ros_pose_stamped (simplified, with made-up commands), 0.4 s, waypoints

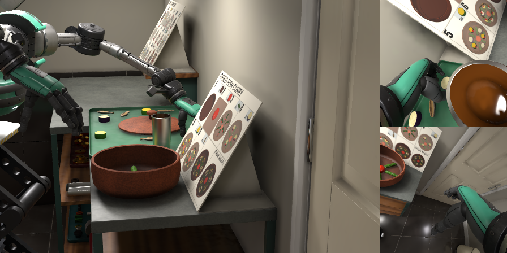R 340 -400 247, 1 0 -100, 100 0 1, 96, tips 15 -12 123, 21 106 124, 4 106 125, -13 107 122, -28 104 102. L 585 253 32, 10 -6 -99, -90 43 -11, 31, tips 15 -15 124, 15 -78 125, 7 -43 74, -10 -40 66, -21 -39 59. Base. Camera 736 -1566 582, -9 96 -27, 100 9 0
right_pose: {position: {x: 0.3402, y: -0.3998, z: 0.2470}, orientation: {x: 0.707, y: 0.707, z: 0.003, w: 0.003}}
right_gripper: {position: 0.0960}
right_thumb: {thumb_x: 0.0150, thumb_y: -0.0121, thumb_z: 0.1231}
right_index: {index_x: 0.0211, index_y: 0.1057, index_z: 0.1242}
right_middle: {middle_x: 0.0040, middle_y: 0.1063, middle_z: 0.1253}
right_ring: {ring_x: -0.0125, ring_y: 0.1067, ring_z: 0.1216}
right_little: {little_x: -0.0281, little_y: 0.1044, little_z: 0.1022}
left_pose: {position: {x: 0.5852, y: 0.2525, z: 0.0320}, orientation: {x: -0.532, y: 0.845, z: -0.050, w: 0.027}}
left_gripper: {position: 0.0310}
left_thumb: {thumb_x: 0.0153, thumb_y: -0.0149, thumb_z: 0.1243}
left_index: {index_x: 0.0148, index_y: -0.0784, index_z: 0.1252}
left_middle: {middle_x: 0.0066, middle_y: -0.0434, middle_z: 0.0739}
left_ring: {ring_x: -0.0096, ring_y: -0.0401, ring_z: 0.0662}
left_little: {little_x: -0.0213, little_y: -0.0392, little_z: 0.0594}
base: {forward: 0.0000, left: 0.0000, turn_left: 0.000}

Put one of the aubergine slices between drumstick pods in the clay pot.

right_pose: {position: {x: 0.3402, y: -0.3999, z: 0.2470}, orientation: {x: 0.707, y: 0.707, z: 0.003, w: 0.003}}
right_thumb: {thumb_x: 0.0149, thumb_y: -0.0120, thumb_z: 0.1231}
right_index: {index_x: 0.0211, index_y: 0.1056, index_z: 0.1243}
left_pose: {position: {x: 0.5853, y: 0.2525, z: 0.0247}, orientation: {x: -0.532, y: 0.845, z: -0.050, w: 0.027}}
left_gripper: {position: 0.0204}
left_thumb: {thumb_x: 0.0154, thumb_y: -0.0221, thumb_z: 0.1243}
left_index: {index_x: 0.0148, index_y: -0.0701, index_z: 0.1252}
left_middle: {middle_x: 0.0066, middle_y: -0.0438, middle_z: 0.0735}
left_ring: {ring_x: -0.0097, ring_y: -0.0402, ring_z: 0.0662}
left_little: {little_x: -0.0211, little_y: -0.0393, little_z: 0.0595}
